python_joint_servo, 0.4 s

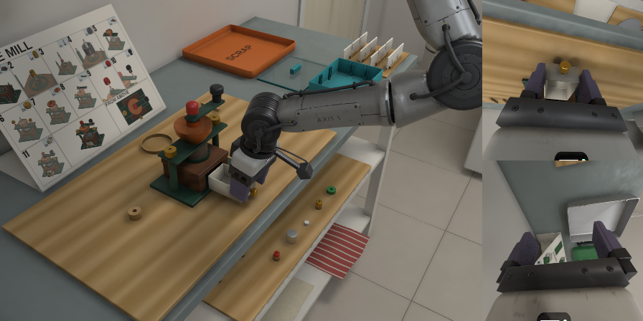R joints 49 24 -36 87 46 -115 35, 583 -213 1226, 0 0 -100, 0 100 0, 94. L joints 11 42 -78 111 24 -62 -19, 193 143 905, -1 -20 -98, 100 -4 0, 55. Torso joints 632. Base. Camera 829 525 1526, -68 -42 -60, -53 85 0
right.servo_j([0.854, 0.413, -0.625, 1.521, 0.809, -2.011, 0.606])
right.gripper.move(0.094)
left.servo_j([0.195, 0.742, -1.363, 1.946, 0.424, -1.074, -0.336])
left.gripper.move(0.055)
torso.move(0.632)
base.move(0.000, 0.000, 0.000)

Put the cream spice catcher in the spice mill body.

left.servo_j([0.196, 0.722, -1.364, 1.937, 0.419, -1.085, -0.331])
left.gripper.move(0.045)
